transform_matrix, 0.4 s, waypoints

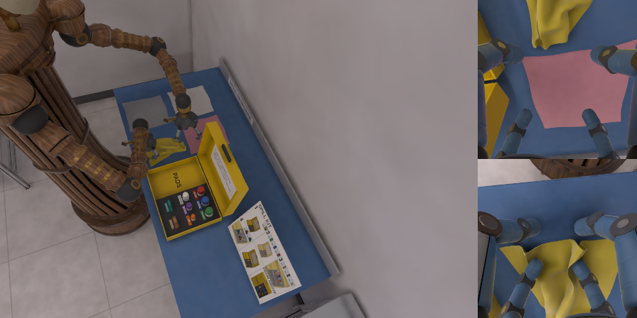R 347 31 840, -4 -1 -100, 38 92 -3, 69, tips 0 -44 179, 44 0 179, 0 44 179, -44 0 178. L 580 148 949, 4 1 -100, -89 46 -3, 119, tips 0 69 179, 69 0 178, 0 -70 178, -70 0 178. Base. Camera 793 -830 2392, 6 50 -86, 99 7 11
right matrix: -0.923 0.384 -0.038 0.347 0.385 0.923 -0.011 0.031 0.030 -0.025 -0.999 0.840; gripper: 0.069; thumb: 0.000 -0.044 0.179; index: 0.044 0.000 0.179; middle: 0.000 0.044 0.179; ring: -0.044 0.000 0.178
left matrix: -0.461 -0.886 0.044 0.580 -0.887 0.462 0.011 0.148 -0.031 -0.034 -0.999 0.949; gripper: 0.119; thumb: 0.000 0.069 0.179; index: 0.069 0.000 0.178; middle: 0.000 -0.070 0.178; ring: -0.070 0.000 0.178
base: 0.000 0.000 0.000

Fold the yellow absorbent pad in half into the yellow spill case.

right matrix: -0.922 0.384 -0.038 0.351 0.385 0.923 -0.012 0.029 0.031 -0.026 -0.999 0.841; gripper: 0.058; thumb: 0.000 -0.038 0.178; index: 0.037 0.000 0.178; middle: 0.000 0.038 0.178; ring: -0.038 0.000 0.178
left matrix: -0.461 -0.886 0.045 0.580 -0.887 0.462 0.011 0.148 -0.031 -0.034 -0.999 0.949; gripper: 0.120; thumb: 0.000 0.070 0.179; index: 0.070 0.000 0.179
